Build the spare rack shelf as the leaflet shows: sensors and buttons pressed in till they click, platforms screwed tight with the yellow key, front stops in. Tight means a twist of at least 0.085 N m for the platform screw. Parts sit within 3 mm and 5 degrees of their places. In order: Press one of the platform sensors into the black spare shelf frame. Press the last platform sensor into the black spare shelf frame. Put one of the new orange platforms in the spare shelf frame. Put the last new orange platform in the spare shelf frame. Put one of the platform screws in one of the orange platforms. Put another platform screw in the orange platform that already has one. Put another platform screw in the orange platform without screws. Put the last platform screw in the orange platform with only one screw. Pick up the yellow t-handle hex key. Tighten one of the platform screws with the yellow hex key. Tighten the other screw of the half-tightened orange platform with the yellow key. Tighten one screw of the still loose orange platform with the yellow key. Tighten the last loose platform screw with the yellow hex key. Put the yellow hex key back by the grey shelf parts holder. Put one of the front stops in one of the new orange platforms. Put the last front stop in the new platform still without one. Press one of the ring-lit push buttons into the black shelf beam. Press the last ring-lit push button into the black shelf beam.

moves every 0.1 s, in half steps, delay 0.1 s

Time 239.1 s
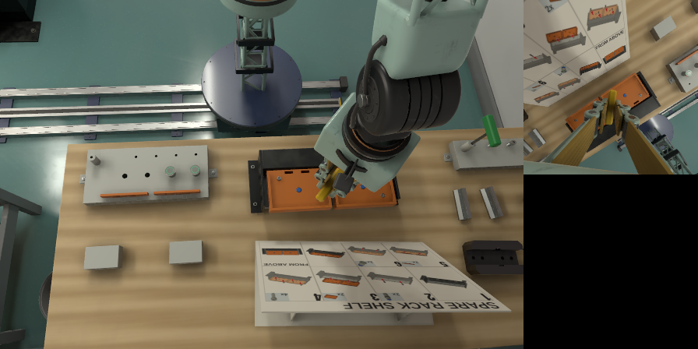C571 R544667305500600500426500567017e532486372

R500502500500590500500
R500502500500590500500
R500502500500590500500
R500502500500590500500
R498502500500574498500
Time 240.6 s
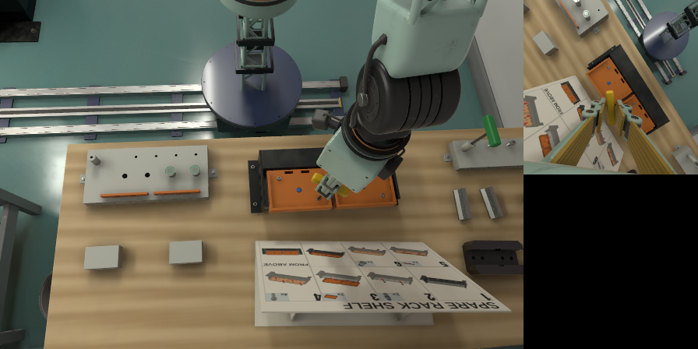C571 R544667305500600500568500573025e532486372

R502504500500596500500
R500504500500594498500
R500504500500594498500
R500504500500596500500
R500504500500584500500
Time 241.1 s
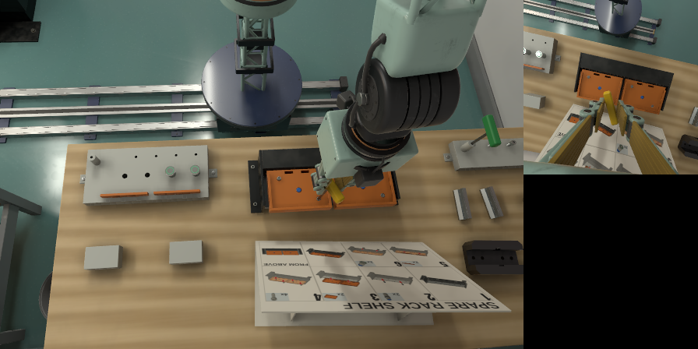C571 R544667305500600500600500507031e531486372

R500504500500562500500
R500502500500546500500
R500502500500540500500
R500502500500540500500
R498502500500542498500
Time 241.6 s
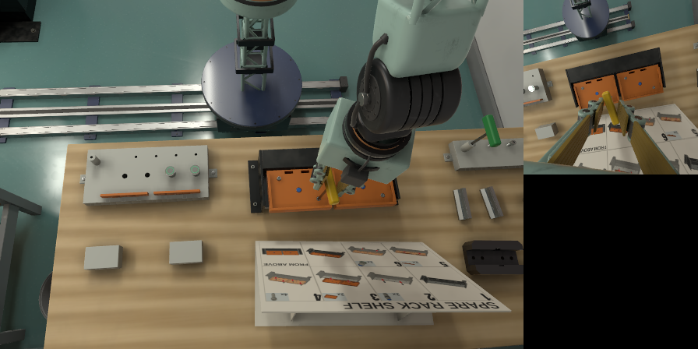C571 R544667305500600499595500469035e532486372

R498502498502544498500
R500500500500502500500
hold
hold
hold
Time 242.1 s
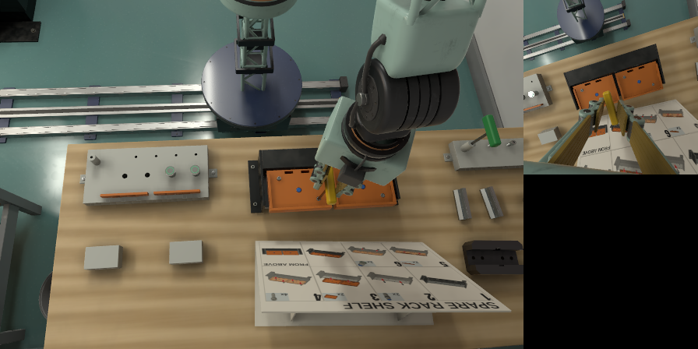C571 R544667305500600499593500464032e532486372

hold
hold
R500498500500498500500
R500496500500490500500
R500490500500492500500
R500486500
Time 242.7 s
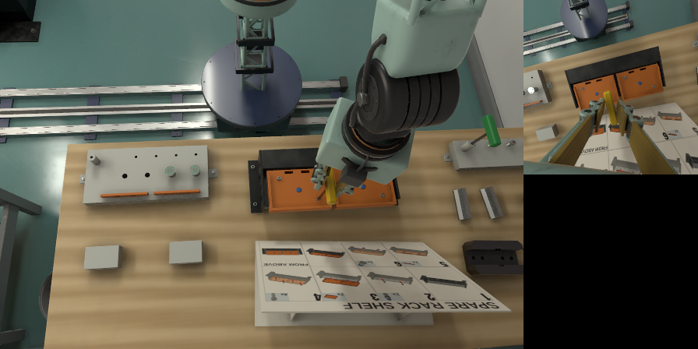C571 R544667305500600500595500470029e532486372

R500484500
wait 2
R500486500500500500500
R500488500500496500500
R500486500
R500484500500502500500
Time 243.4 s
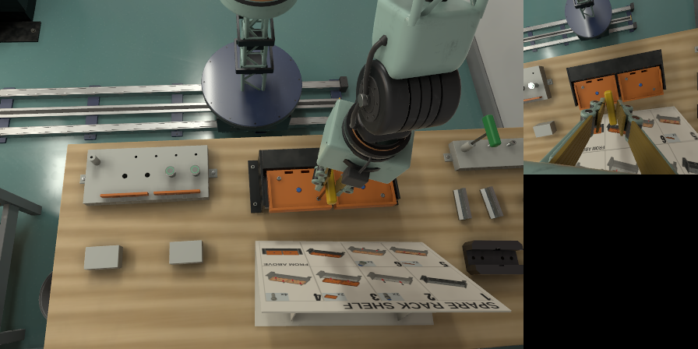C571 R544667305500600500597500475027e532486372

hold
hold
R498486502498500498500
R498488502498494498500
R500486500500496500500
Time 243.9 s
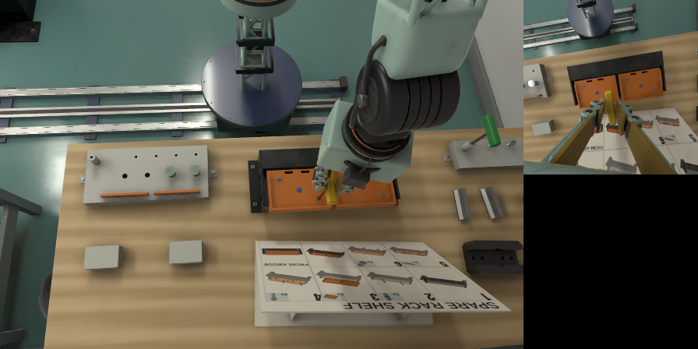C571 R544667305500600500598500478026e532486372

hold
hold
hold
R500484502
hold
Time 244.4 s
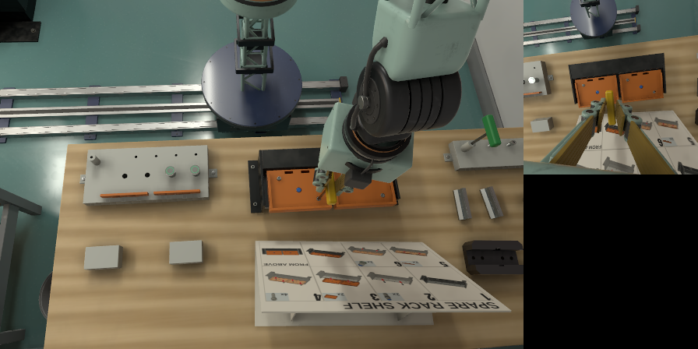C571 R544667305500600500598500481025e532486372

hold
R500486500500500500500
R500488500500494500500
R500486500
hold
hold
